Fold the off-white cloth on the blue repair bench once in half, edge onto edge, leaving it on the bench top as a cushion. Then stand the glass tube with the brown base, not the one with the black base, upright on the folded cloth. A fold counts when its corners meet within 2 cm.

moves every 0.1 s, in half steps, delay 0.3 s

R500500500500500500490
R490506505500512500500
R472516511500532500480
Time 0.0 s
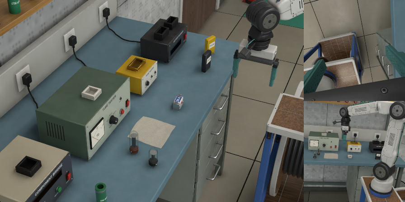C536 R585729592500600500409500542110

R452530520500542500500
R434542528500546500489
R419550533500546500500
R411554537500546500490
R408556538500546500500
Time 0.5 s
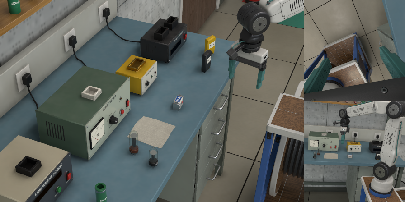C536 R578733595500600500422500563079

R408554538501546503490
R410554539501546503500
R410556539499546502489
R408556538500544500500
R408556538502544501490
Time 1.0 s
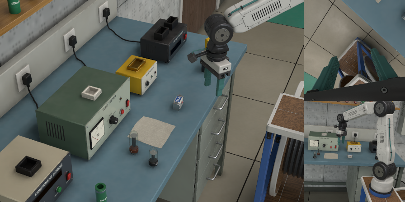C536 R553748605500600500457500590059

R408558538501546503500
R410558539499546502490
R416560534500546500500
R424566531502546501500
R439570524501546503500
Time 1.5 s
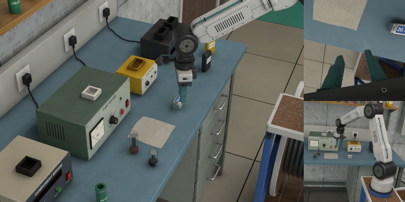C536 R528764616500600500500500600028

R458568516499544502500
R476558508499532502500
R490550505
R499530502
R502512501500500500500
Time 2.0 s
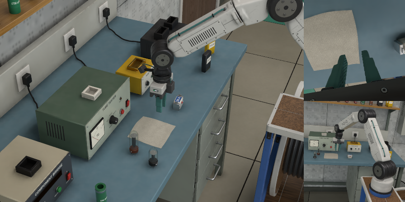C536 R511784623500600500543500590028

hold
hold
R500504500
R497522503
R496542505
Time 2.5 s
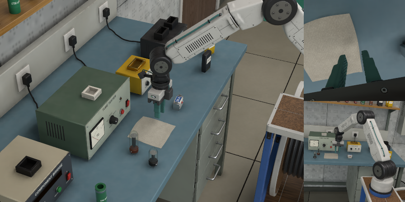C536 R511788623500600500544500590028

R495544507
R496534505
R499520504
hold
hold
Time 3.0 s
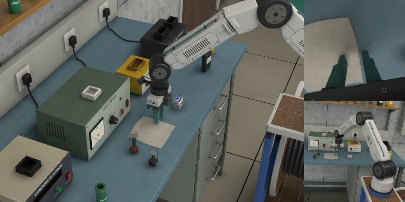C536 R510797624500600500544500590028

hold
hold
R500504500
hold
hold
R502506501
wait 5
R500504500502500501493
hold
hold
R502504501501500498500
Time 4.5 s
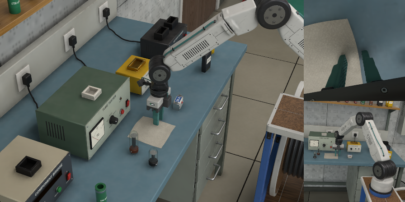C536 R509798625499600500544501590028

R502504501501500498493
hold
R500506500500500500494
hold
R502506501500500500497
